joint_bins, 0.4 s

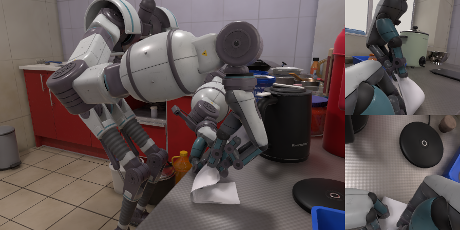R joints 73 58 -26 81 57 -104 -5, 682 -611 879, -56 -18 -81, 81 6 -58, 0, tips 21 49 154, 25 67 156, 9 56 78. L joints 88 -14 -89 67 2 -27 103, 637 -590 812, -3 -74 -67, -85 37 -37, 0, tips 29 -55 100, 26 -61 154, 8 -54 93. Torso joints 395. Camera 835 -1131 1141, -43 86 -27, 89 45 -2

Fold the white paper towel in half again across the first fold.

126 127 128 126 127 131 127 0 127 114 130 126 143 131 128 128 136 128 128 128 128 128 128 128 0 128 128 128 128 128 128 128 128 128 128
